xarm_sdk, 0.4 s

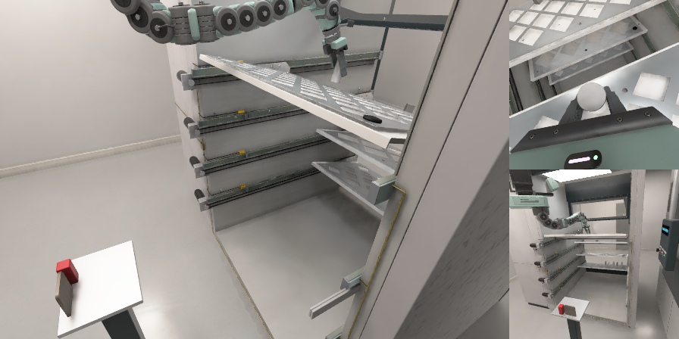R 818 341 1312, 37 14 -92, 47 -88 5, 45. Base. Camera 683 -909 1555, -16 83 -53, 98 20 0
arm.set_servo_cartesian([818.5, 341.3, 1311.6, 176.8, -23.0, 29.2])
arm.set_gripper_position(345)
base.move(0.0, 0.0, 0.0)

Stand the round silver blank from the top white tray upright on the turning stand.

arm.set_servo_cartesian([820.9, 336.0, 1317.0, 176.8, -23.6, 28.9])
arm.set_gripper_position(269)
